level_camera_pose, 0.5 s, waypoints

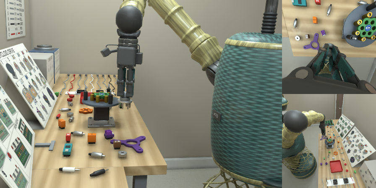R -41 218 950, -2 100 0, 10 0 99, 12. Camera 375, 1 23 97, 100 -5 0
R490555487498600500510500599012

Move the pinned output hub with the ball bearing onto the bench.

R490576487499600500510501599009
